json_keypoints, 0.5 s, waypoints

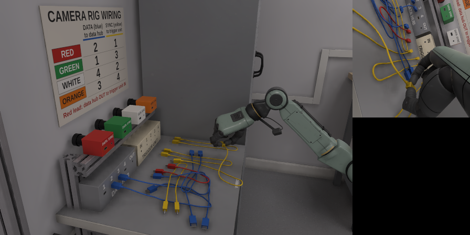R 584 100 46, 43 -24 -87, 64 76 11, 0, tips 22 42 128, 26 68 131, 8 54 76, -13 52 68. Camera 197 963 512, 53 -77 -36, -83 -56 0
{"arm": {"points": [532.6, 128.2, 150.4, 577.6, 91.9, 44.7, 590.4, 107.2, 46.8], "thumb": [22.4, 41.8, 128.5], "index": [25.6, 67.6, 130.7], "middle": [8.2, 53.8, 75.5], "ring": [-13.4, 51.6, 67.7]}}

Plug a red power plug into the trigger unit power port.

{"arm": {"points": [517.7, 115.2, 109.9, 561.5, 74.4, 5.5, 575.6, 88.4, 7.8], "thumb": [23.4, 46.3, 126.5], "index": [25.6, 62.1, 127.7], "middle": [8.2, 53.4, 76.3], "ring": [-13.4, 51.6, 66.7]}}
